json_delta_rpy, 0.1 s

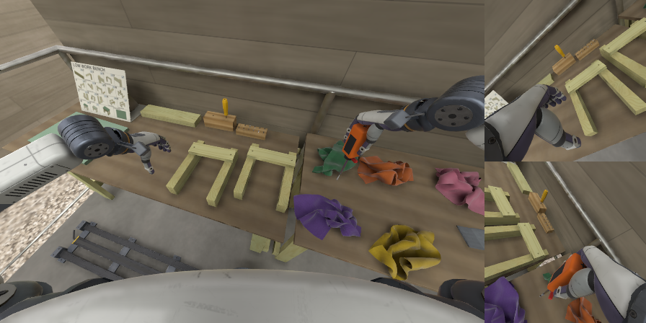R 470 -340 330, 0 0 -100, 97 26 0, 37, tips 13 17 128, 21 71 129, 2 69 125, -10 42 58, -22 41 53. L 473 282 253, 1 0 -100, -96 26 -1, 81, tips 15 1 125, 21 -95 125, 4 -95 126, -12 -96 122, -27 -94 107. Base. Head 0 52. Camera 125 0 684, 62 0 -79, 0 -100 0

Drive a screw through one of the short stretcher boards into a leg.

{"right": {"grip": 0.23}}
